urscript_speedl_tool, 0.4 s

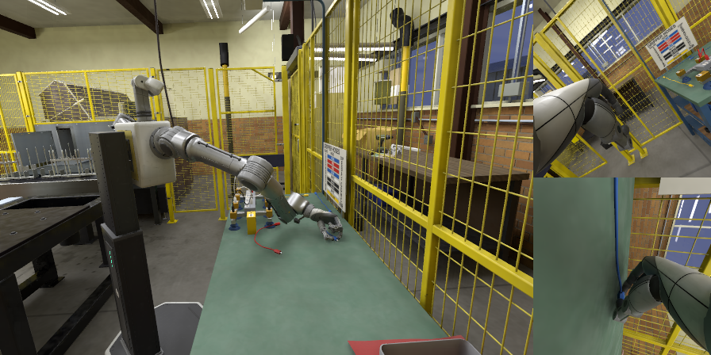R 266 510 1039, 24 57 -79, 96 -4 27, 1, tips 17 37 122, 19 63 124, 7 47 79, -11 44 71. L -486 257 1960, 48 88 2, -88 48 -4, 13, tips 16 -30 122, 18 -71 123, 7 -47 81, -11 -44 72. Base. Camera 1369, -1 22 98, 100 4 0

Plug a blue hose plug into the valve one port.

speedl(in_tool([-0.073, 0.004, -0.049, 0.00, 0.00, 0.00]), a=5) # right
rq_move(255) # right
set_thumb([-0.002, -0.008, 0.005]) # right
set_index([-0.003, 0.010, 0.008]) # right
set_middle([0.000, 0.000, -0.008]) # right
set_ring([0.000, 0.000, -0.006]) # right
speedl(in_tool([0.001, -0.001, -0.001, 0.00, 0.00, 0.00]), a=5) # left
rq_move(224) # left
set_thumb([0.000, 0.000, 0.000]) # left
set_index([0.000, 0.000, 0.000]) # left
set_middle([0.000, 0.000, 0.000]) # left
set_ring([0.000, 0.000, 0.000]) # left
set_base([0.000, 0.000, 0.000])
